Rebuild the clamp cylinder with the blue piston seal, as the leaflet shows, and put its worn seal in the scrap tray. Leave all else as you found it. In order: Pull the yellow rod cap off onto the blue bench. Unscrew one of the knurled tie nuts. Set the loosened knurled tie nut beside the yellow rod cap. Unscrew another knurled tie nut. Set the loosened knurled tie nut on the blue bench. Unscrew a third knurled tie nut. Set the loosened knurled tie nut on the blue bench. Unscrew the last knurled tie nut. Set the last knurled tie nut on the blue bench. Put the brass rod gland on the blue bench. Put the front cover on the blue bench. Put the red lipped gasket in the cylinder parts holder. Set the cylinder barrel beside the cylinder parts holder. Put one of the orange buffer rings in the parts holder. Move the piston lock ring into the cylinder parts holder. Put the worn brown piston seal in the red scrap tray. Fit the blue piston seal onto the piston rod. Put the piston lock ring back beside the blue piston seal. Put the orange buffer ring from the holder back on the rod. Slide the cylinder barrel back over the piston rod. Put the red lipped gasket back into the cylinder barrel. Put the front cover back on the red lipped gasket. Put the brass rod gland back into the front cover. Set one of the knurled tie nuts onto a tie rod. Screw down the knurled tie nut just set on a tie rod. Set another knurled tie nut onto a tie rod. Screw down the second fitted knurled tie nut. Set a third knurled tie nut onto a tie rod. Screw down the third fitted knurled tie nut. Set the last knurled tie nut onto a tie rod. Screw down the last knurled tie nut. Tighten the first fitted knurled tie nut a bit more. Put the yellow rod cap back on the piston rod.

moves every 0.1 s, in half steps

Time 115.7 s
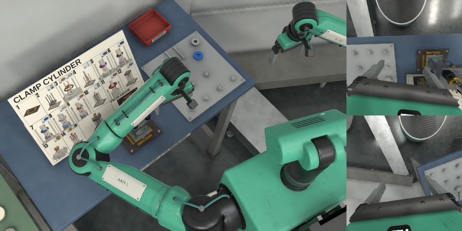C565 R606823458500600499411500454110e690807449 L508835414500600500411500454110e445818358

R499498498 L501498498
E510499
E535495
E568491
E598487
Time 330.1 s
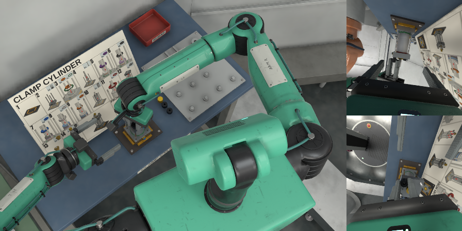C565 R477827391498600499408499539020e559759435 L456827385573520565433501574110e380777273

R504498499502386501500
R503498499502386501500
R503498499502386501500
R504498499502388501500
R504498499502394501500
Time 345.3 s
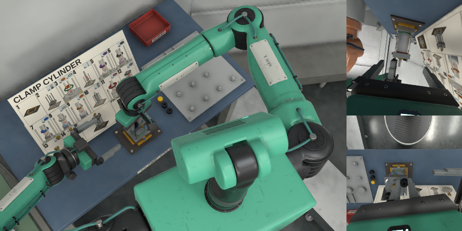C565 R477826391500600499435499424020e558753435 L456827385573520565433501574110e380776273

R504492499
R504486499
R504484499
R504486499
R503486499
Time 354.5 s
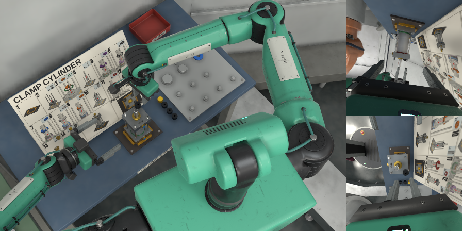C565 R481815410498600500429499571030e571750438 L456827385573520565433501574110e380776273

R482514496500536500500
R489528496500534500500
R497540497500528500500
R501536498500520500500
R501524498499514502500
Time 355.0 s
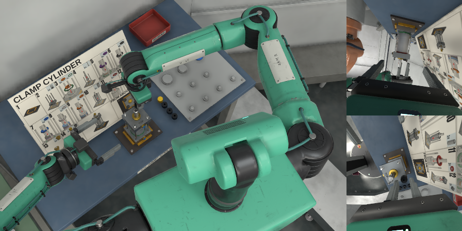C565 R479823410499600500449500586030e568755437 L456827385573520565433501574110e380776273

R501510498
R503502499
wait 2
R504500499
hold
R504504499
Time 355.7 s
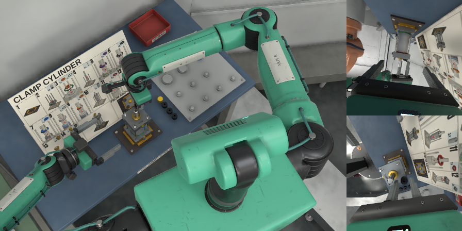C565 R479824410498600500451499587030e568756437 L456827385573520565433501574110e380776273

R504506499
R505508497501500498500
R503508497
R503508497
R504508499
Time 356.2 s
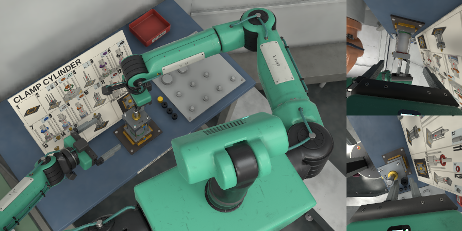C565 R479826409499600500451500587030e567757437 L456827385573520565433501574110e380776273

hold
R502502501
hold
hold
hold
R503498499500500500497
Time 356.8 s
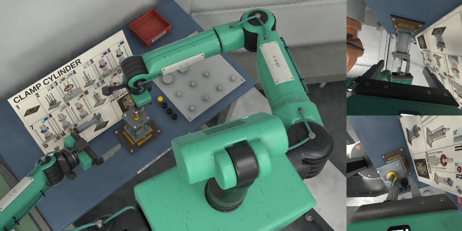C565 R479827410499600500451500587030e567758437 L456827385573520565433501574110e380776273

hold
R503498499500500500485
hold
hold
hold
R503498499500484500492
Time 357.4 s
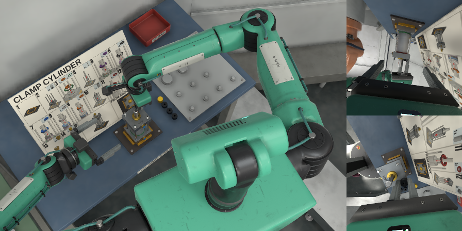C565 R479827410499600500451500587020e567758437 L456827385573520565433501574110e380776273

R503498499500454500500
R503498499500424500500
R503498497500402500500
R503496497500390500500
R503496497500386500500e496482501
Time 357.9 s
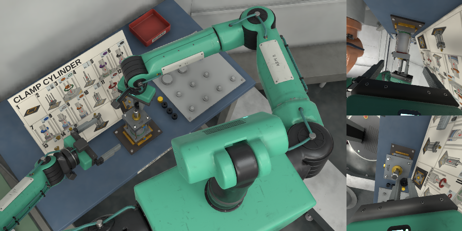C565 R479827410500600500406500535020e567755437 L456827385573520565433501574110e380776273

R504496499500384500500e496480501
R504498499500386500500e496484501
R503498499500388500500e496488501
R503498499500392500500
R503498499500418500515
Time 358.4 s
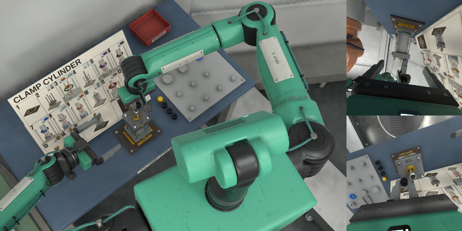C565 R479827410500600499422500437020e566751437 L456827385573520565433501574110e380776273

R503498497500458500507
hold
hold
R504498501500518500500
R504498501500548500500
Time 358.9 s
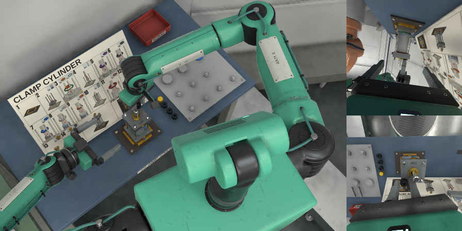C565 R479827409500600499432500427027e566750437 L456827385573520565433501574110e380776273

R503498499500578500500
R503498499500598500500
R503498499499610502500
R503498499500614500500
R503500497500614500500
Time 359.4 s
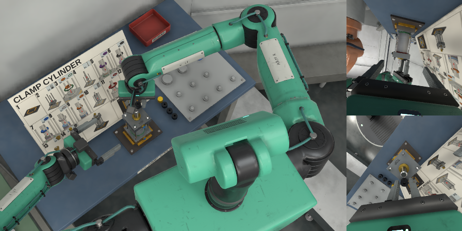C565 R479827409500600499400500506027e567754437 L456827385573520565433501574110e380776273

R503500497502614501500e500510500
R503500499502612501500
R503498499500610500500
R503498499499584502500
R503498499499542502500
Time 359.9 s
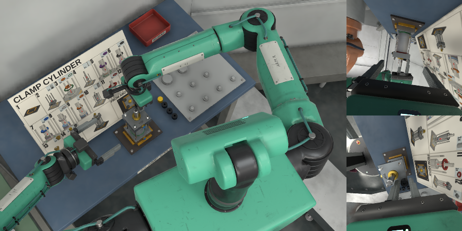C565 R479827410499600500447500585027e567757437 L456827385573520565433501574110e380776273

hold
hold
R503500499500500500487
hold
hold
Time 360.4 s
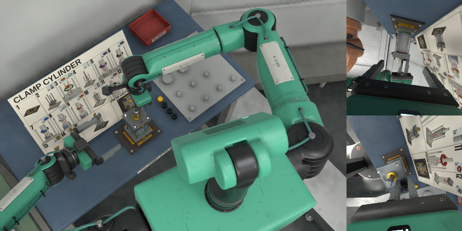C565 R479827410499600500452500588020e567757437 L456827385573520565433501574110e380776273

hold
R503498499500482500500
R503498499500452500492
R504498499500424500500
R504498501500402500500
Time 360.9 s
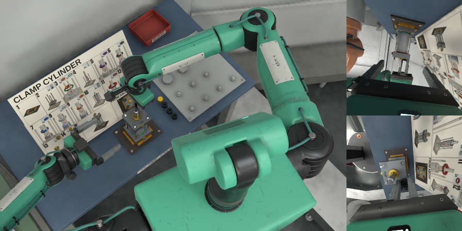C565 R479827410499600499427500568020e567756437 L456827385573520565433501574110e380776273

R504498501500390500500
R504498501502386501500
R504498501502386501500
R504498501500386500500e494482500
R504498499500388500500e494482500
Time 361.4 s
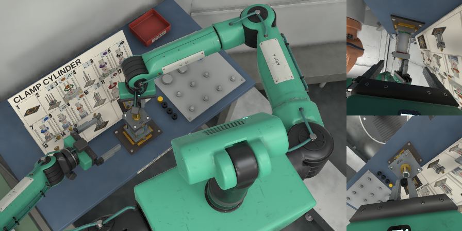C565 R479827409500600499404499473019e567753437 L456827385573520565433501574110e380776273

R504498499502392501500e494484500
R504498499502416501500
R504498499500458500500
hold
hold
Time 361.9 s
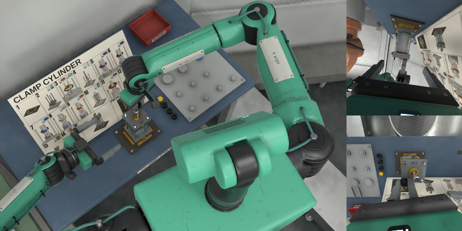C565 R479827409500600499435499424019e566750437 L456827385573520565433501574110e380776273

R504498499500500500514
R504498499500500500508
hold
hold
R501498498500506500500
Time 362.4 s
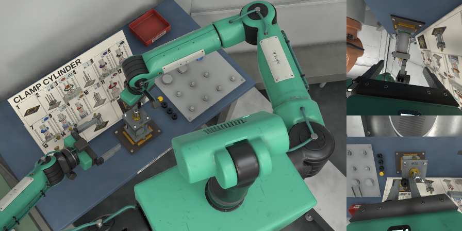C565 R480827409500600499435499424027e566750437 L456827385573520565433501574110e380776273

R501498498500532500500
R503498499500562500500
R504496499500588500500
R503496499500604500500
R503498499500614500500
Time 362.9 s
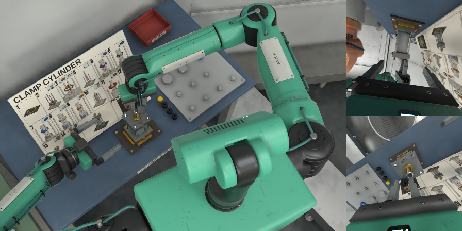C565 R479827409500600499403500475027e567752437 L456827385573520565433501574110e380776273

R503500499500614500500
R503498499500614500500
R503498499500614500500e500510500
R503498499502612501500
R503498499502600501500
